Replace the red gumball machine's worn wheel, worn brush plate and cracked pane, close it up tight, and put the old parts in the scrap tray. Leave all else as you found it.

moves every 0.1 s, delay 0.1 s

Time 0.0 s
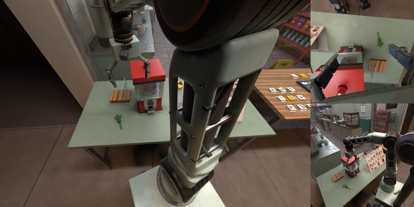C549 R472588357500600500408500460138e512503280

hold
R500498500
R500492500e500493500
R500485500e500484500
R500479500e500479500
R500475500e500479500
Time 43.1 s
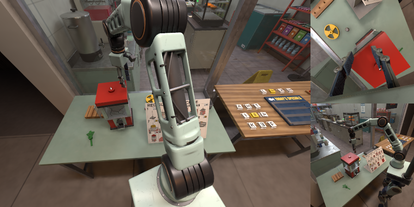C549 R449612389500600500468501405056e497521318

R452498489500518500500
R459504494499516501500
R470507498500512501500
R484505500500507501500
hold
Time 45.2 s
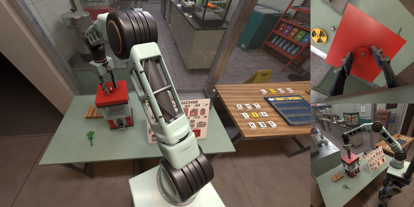C549 R431623386500600500445500416052e486528322

R500500500500500500460
R500500501500500500490
R500500501500500500490
R500500501500500500490
hold
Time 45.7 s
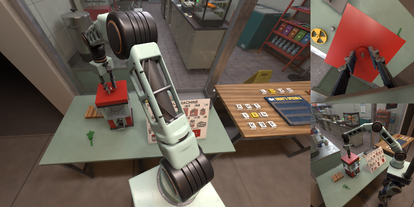C549 R431623386500600500445500416039e486529322

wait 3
R500492500
R500482500
R500470500
R500463501
R500465500
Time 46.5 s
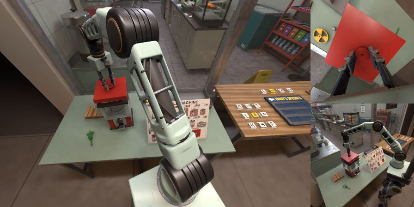C549 R431612386500600500445500416039e487527320

R500473499
R499485499
hold
hold
hold
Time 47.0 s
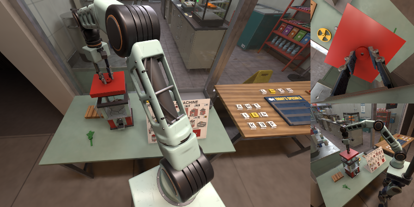C549 R430605386500600500445500416039e487526319

R503494488501506500500
R507489474501512500500
R509487462500516500500
R511490457499518500500
R512496455499518500500
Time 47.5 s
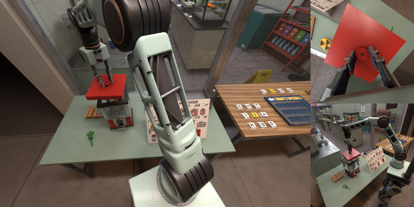C549 R434602372500600501428500431039e492516307

R512500451499518500500
R511504447499518500500
R510508447499517500500
R511513449499518499500
R511516453499518499500
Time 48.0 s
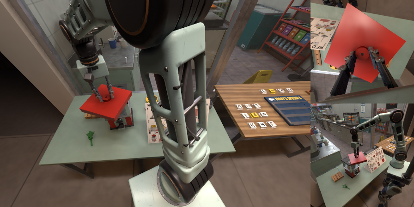C549 R440606344499600501408500460039e502506287

R510522461499518500500
R510529467499518500500
R510536473499518500500
R509541478499518500500
R509546485499518500500
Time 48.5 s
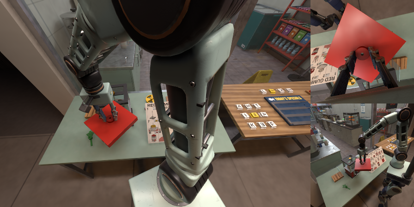C549 R445621328499600500401499490039e504504281

R509550491499518500500
R508553497500517500500
R508552500500516500500
R507552503500514500500
R507552506500514500500
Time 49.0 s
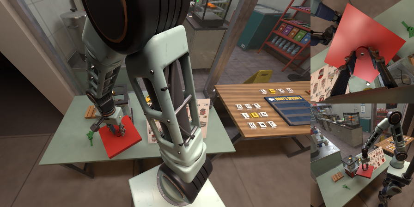C549 R450652325500600500403500525039e490511294

R506551507500514500500
R506553506500514500500
R506550507500513500500
R506548507500513500500
R505543505500510501500
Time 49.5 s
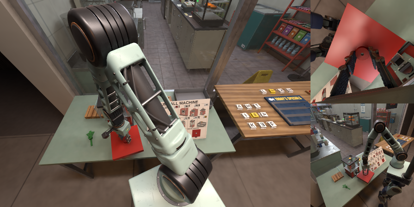C549 R454681329500600499413500549039e473528311

R503538502501506501500
R502528500501503500500
R500517500
R500507500500500500500
hold
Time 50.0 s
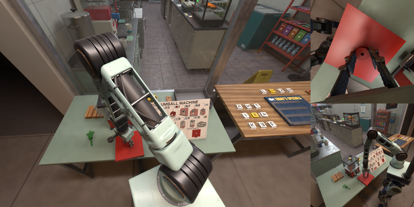C549 R454695330499600500416500554039e466539318

hold
R500501500500500500517
hold
R500500500
hold
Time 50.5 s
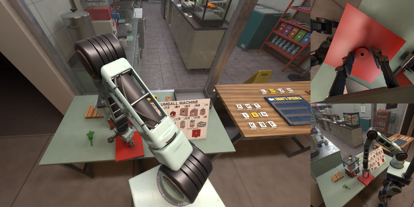C549 R454695330499600500416500555056e466539318

hold
hold
R501485500500501500500
R501468501500502500500
R500456503500506500500
R499451506500511500488e527464477
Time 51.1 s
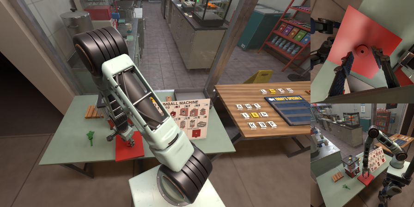C549 R455686330499600500418499557056e472529312

R497449509500513500500e527466475
R497449511499514499500
R496449513499515499500
R496448516500516500500
R496448519500516500500
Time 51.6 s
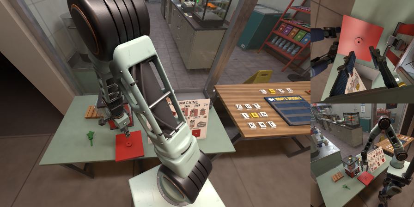C549 R453661335499600500432499574044e484516300

R495448521499516499500
R494451524499516499500
R493452527500516499500
R494455529500516499500
R492456533500517500500
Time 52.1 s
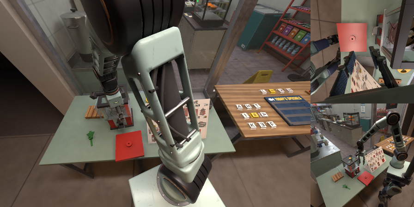C549 R451631348500600500460500592044e493509291

R490460537500518500500
R487465538500518499500
R483473540500518499500
R479482543500519500500
R475493545500519500500
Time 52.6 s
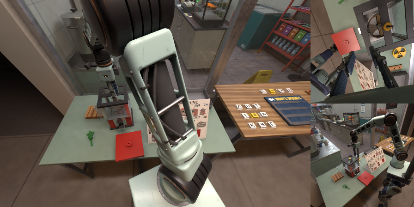C549 R444612367500600500492500600044e486514299

R472502544501518500500
R475508535501514500500
R481509525501510500500
R490506513
R496503504501502501500
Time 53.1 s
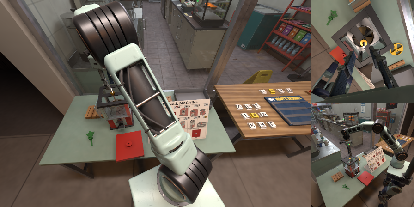C549 R432614385501600500518500598044e475527311

hold
hold
R500512501
R500524502
R500532502
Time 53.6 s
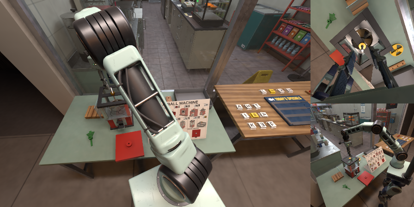C549 R432617386500600500519500598044e474528312

R499530502
R499524500
R500517500
R500509499
R500503500
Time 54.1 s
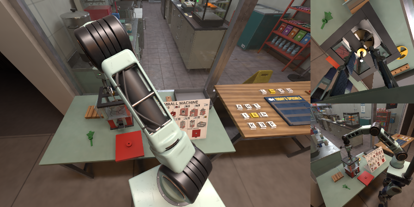C549 R432630386500600500519500598044e472531314

hold
R500499500500500500460
R500499500500500500460
R500500500500500500460
R500500500500500500467
